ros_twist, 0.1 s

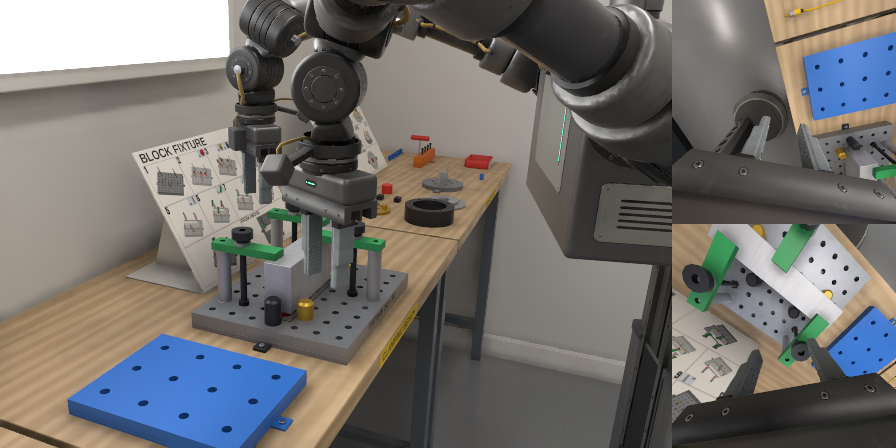R 593 -91 228, 0 0 -100, -60 80 0, 63. L 410 261 241, 0 0 -100, 76 -65 0, 39. Base. Camera 302 903 514, 14 -94 -32, -99 -16 3

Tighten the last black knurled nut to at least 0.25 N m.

right_twist: {linear: {x: -0.063, y: -0.177, z: 0.166}, angular: {x: 0.02, y: -0.02, z: 0.12}}
right_gripper: {position: 0.080}
left_twist: {linear: {x: 0.000, y: 0.000, z: 0.000}, angular: {x: 0.00, y: 0.00, z: 0.00}}
left_gripper: {position: 0.039}
cmd_vel: {linear: {x: 0.000, y: 0.000}, angular: {z: 0.00}}
